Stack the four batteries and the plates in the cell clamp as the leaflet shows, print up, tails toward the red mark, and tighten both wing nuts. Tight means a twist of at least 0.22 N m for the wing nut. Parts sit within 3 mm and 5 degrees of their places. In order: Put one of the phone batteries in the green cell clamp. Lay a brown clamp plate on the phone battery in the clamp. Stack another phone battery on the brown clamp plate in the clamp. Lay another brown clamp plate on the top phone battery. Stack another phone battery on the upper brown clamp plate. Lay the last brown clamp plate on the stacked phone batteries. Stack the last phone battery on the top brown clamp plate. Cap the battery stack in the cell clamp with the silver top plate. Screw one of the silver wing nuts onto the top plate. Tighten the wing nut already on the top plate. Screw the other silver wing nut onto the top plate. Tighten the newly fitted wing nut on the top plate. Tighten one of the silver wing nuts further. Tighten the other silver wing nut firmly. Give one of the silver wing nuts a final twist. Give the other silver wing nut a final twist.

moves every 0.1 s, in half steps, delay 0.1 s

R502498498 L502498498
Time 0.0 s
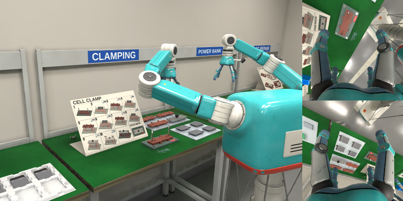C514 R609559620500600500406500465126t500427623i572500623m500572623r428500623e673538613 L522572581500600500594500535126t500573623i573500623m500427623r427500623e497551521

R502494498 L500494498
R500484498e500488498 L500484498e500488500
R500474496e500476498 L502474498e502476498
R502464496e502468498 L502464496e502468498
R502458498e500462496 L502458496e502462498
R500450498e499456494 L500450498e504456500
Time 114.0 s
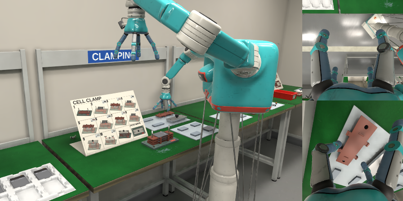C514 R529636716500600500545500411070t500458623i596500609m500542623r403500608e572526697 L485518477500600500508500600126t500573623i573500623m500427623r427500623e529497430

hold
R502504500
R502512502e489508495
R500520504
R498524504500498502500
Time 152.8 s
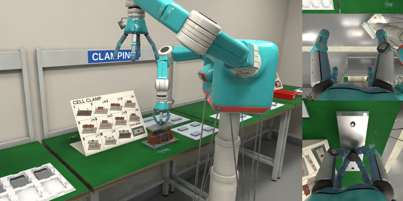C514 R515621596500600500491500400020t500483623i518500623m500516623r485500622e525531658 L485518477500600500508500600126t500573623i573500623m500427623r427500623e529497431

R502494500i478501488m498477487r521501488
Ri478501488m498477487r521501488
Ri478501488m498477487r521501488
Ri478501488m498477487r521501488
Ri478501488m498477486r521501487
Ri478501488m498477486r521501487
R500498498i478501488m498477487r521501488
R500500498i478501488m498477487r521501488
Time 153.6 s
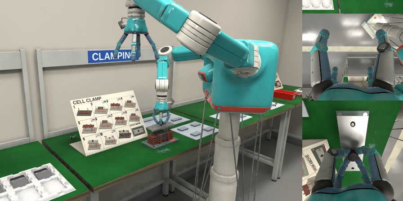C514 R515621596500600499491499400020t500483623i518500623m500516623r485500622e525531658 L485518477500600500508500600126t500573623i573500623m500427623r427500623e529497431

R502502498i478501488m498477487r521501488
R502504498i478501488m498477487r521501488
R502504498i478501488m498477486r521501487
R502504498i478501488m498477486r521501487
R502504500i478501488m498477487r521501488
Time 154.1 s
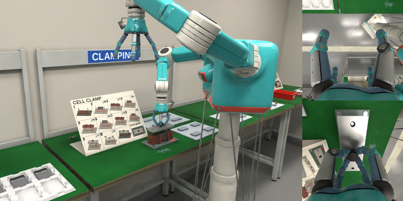C514 R515623595500600499491500400020t500483623i518500623m500516623r485500622e525533658 L485518477500600500508500600126t500573623i573500623m500427623r427500623e529497431

R502502500i478501488m498477487r521501488
R502502500i478501488m498477487r521501488
R502504500i478501488m498477486r521501487
Ri478501488m498477486r521501487
Ri478501488m498477486r521501487
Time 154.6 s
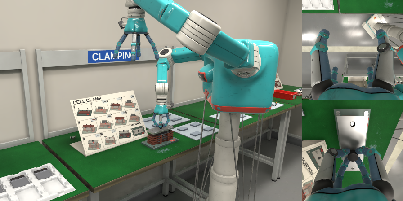C514 R515626595500600499491499400020t500483623i518500623m500516623r485500622e525535657 L485518477500600500508500600126t500573623i573500623m500427623r427500623e529497431

Ri478501488m498477487r521501488
Ri478501488m498477487r521501488
Ri478501488m498477487r521501488
Ri478501488m498477486r521501487
Ri478501488m498477486r521501487
Ri478501488m497477486r521501487
Ri478501488m497477487r521501488
R502498502i478501488m497477487r521501488
R502500502i478501488m497477487r521501488
R502502502i478501488m497477486r521501487
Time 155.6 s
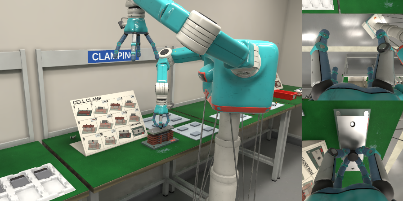C514 R515626596500600499491499400020t500483623i518500623m500516623r485500622e525535657 L485518477500600500508500600126t500573623i573500623m500427623r427500623e529497431

R502502500i478501488m497477486r521501487
R502502500i478501488m497477486r521501487
R500502500i478501488m497477487r521501488
R500502500i478501488m497477487r521501488
R502502498i478501488m497477486r521501487
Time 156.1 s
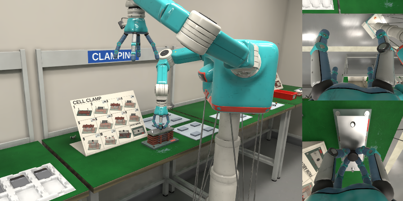C514 R515628596500600499491499400020t500483623i518500623m500516623r485500622e526536657 L485518477500600500508500600126t500573623i573500623m500427623r427500623e529497431

R502500500i478501488m497477486r521501487
R502498500i478501488m497477486r521501487
R502498500i478501488m497477487r521501488
R502500500i478501488m497477487r521501488
Rt499515492i478501488m497477487r521501488
R502496500t499515492i478501488m497477487r521501488
Rt499515492i478501488m497477487r521501487
Rt499515492i478501488m497477487r521501487
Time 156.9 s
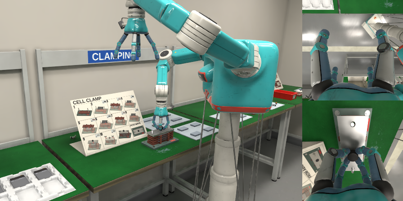C514 R515629596500600499491499400020t500483623i518500623m500516623r485500622e526537657 L485518477500600500508500600126t500573623i573500623m500427623r427500623e529497431

Rt499515492i478501488m497477487r521501487
Rt499515492i478501488m497477486r521501487
Rt499515492i478501488m497477486r521501487
Rt500508496i487501494m498487494r512501494
Rt500501500i499500500m500499500r501500500
R502498502t500499500i501500500m500501500r499500500
Rt500498500i502500500m500502500r498500500
Rt500497499i503500499m500503499r497500499
R502498500t500493500i507500500m500509500r492500500
Rt500490500i511500500m500515499r487500500
Ri508500501m500511500
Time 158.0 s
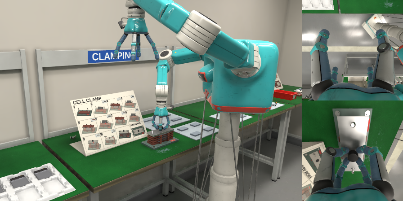C514 R515629596500600499491499400030t500478623i522500623m500521623r480500622e526537657 L485518477500600500508500600126t500573623i573500623m500427623r427500623e529497431

Rt500495500i505500500m500506500
Rm500501500
Rt500504500i495500500m500495500r504500500
Ri495500500r504500500
Rt500504500i495500500r504500500
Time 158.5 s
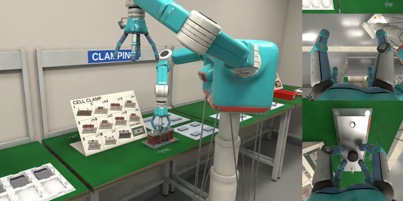C514 R515629596500600499491499400044t500472623i528500623m500529623r471500623e526537657 L485518477500600500508500600126t500573623i573500623m500427623r427500623e529497431

Rt500504500i495500500m500495500r504500500
Rt500504500i495500500r504500500
Rt500504500i495500500m500495500r504500500
Rt500504500i495500500m500495500r504500500
Rt500504500i495500500m500495500r504500500
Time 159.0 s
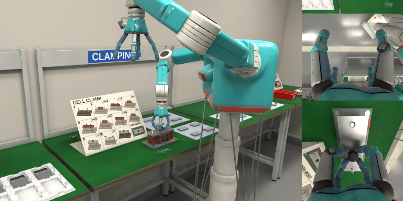C514 R515629596500600499491499400031t500478623i521500623m500522623r477500623e526537657 L485518477500600500508500600126t500573623i573500623m500427623r427500623e529497431

Rt500504500i495500500m500495500r504500500
Rt500504500i499500499m500495500r504500500
Rt500499500i500500499m500495500r504500500
Rt500499500m500500499r504500500
Rm500500499r502500500
Rt500507498i491500497m500490496r507500497
Rt500513495i483500492m500482492r515500492
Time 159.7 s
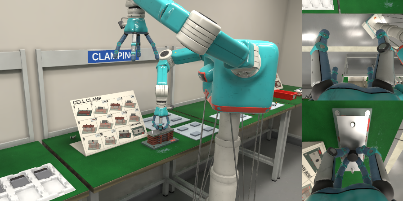C514 R515629596500600499491499400024t500480623i520500623m500518623r482500623e526537657 L485518477500600500508500600126t500573623i573500623m500427623r427500623e529497431

Rt500512494i483500491m500482491r516500491
Ri483500492m500482491
R502492500t500512494 L502494500
R502482500i483500491m500481490r516500491e509504507 L502482500e502482500
R502464500i482500491e515500512 L502466500e502464500
R502450500r517500491e518490514 L504452502e502456500
R502440500500498502500t500514493i480500489m500479488r519500490e515482512 L504444500e498454502
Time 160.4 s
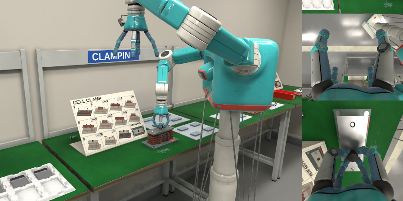C514 R515625596500600500491500400020t500483623i518500623m500516623r484500622e527537658 L485514477500600500508500600126t500573623i573500623m500427623r427500623e529493431

R502446500t500515492i478500487m500477486r520500488e513478509 L504448500e498456502
R500454500500500500500e511478505 L502454500e500458500
R500456500i478500488e511480505 L502456500e500458500
R502458500e513484505 L502458500e500460500
R504468500e514490502 L504470500e502466496
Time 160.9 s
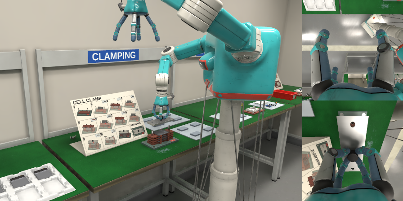C514 R515612596500600500492500400020t500483623i517500623m500516623r484500622e531531661 L485501477500600500508500600126t500573623i573500623m500427623r427500623e529481431

Re514504501
hold
hold
hold
hold
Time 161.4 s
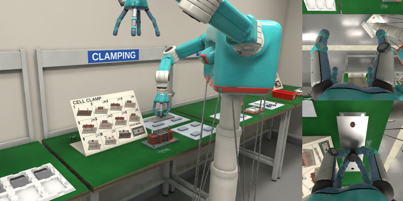C514 R515609596500600500492500400020t500483623i517500623m500516623r484500622e534531661 L485498477500600500508500600126t500573623i573500623m500427623r427500623e530477430

R502506500
R502520500
R502538500
R502548500
R502540500
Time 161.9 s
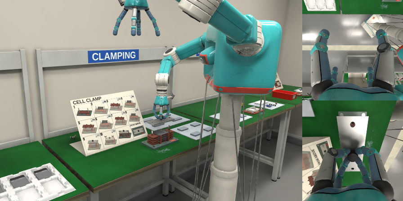C514 R515615596500600500492500400020t500483623i517500623m500516623r484500622e535534660 L485498477500600500508500600126t500573623i573500623m500427623r427500623e530477430

R502524500
R502508500m499477486r519500489
R502500500
hold
hold
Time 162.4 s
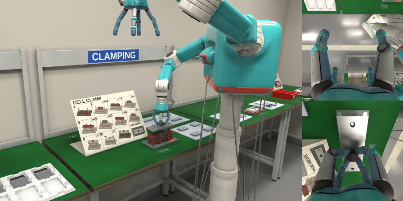C514 R515622596500600500492500400020t500483623i517500623m500516623r484500622e536538658 L485498477500600500508500600126t500573623i573500623m500427623r427500623e530477430

hold
R502496500
R502500500
R502502500
R502504500 L502496500
R502504500
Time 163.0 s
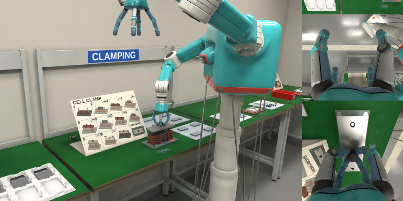C514 R515623596500600500492500400020t500483623i517500623m500516623r484500622e536539658 L485498477500600500508500600126t500573623i573500623m500427623r427500623e530477430

R502502500
R502502500
R502504500
R500504500
R500504500
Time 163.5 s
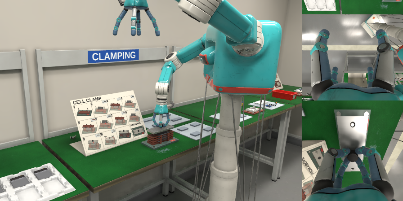C514 R515626596500600500492500400020t500483623i517500623m500516623r484500622e536540658 L485498477500600500508500600126t500573623i573500623m500427623r427500623e530477430

R502504500
R502504500
R502502500
R502500500m499477486r519500490
R502498500m499476486
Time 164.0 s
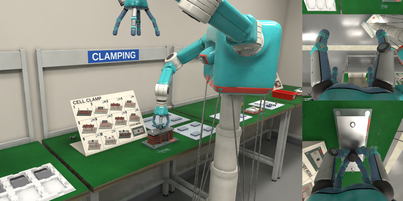C514 R515628596500600500492500400020t500483623i517500623m500516623r484500622e537541657 L485498477500600500508500600126t500573623i573500623m500427623r427500623e530477430

R502498500m499476486
R502498500m499476486
R502498500m499477486
Rm499477486
R502498500m499477486
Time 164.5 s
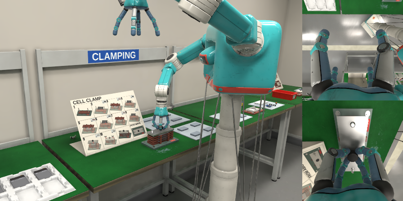C514 R515629596500600500492500400020t500483623i517500623m500516623r484500622e537542657 L485498477500600500508500600126t500573623i573500623m500427623r427500623e530477430

Rm499476486
Rm498476486
Rm498476486
Rm498476486
Rm498476486
Rm498476486
Rm498476486
Rm498476486
Rm498476486r518500490
Rm498476486
R502496500m498476486
R502498500t500508497i488500495m499487494r510500496
Rt500499500i499500500m500499500r501500500
Rt500499500i501500500m500501500r499500500
Rt500498500i502500500m500502500r497500500
Rt500497499i503500499m500503499r497500499
Rt500492500i508500500m500510500r491500500
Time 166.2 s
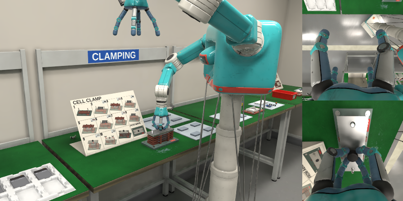C514 R515629596500600500492500400025t500480623i520500623m500518623r481500623e537542656 L485498477500600500508500600126t500573623i573500623m500427623r427500623e530477430

Rt500489500i512500500m500514500r488500500
Rm500511500
Ri506500500r493500500
hold
hold
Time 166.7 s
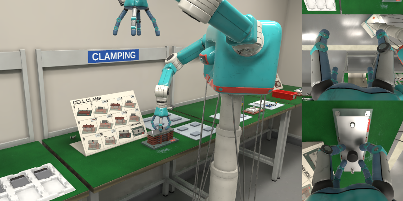C514 R515629596500600500492500400048t500469623i531500623m500531623r470500623e537542656 L485498477500600500508500600126t500573623i573500623m500427623r427500623e530477430

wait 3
R500486500
R500470500
R502444500
R502424500
R502430500
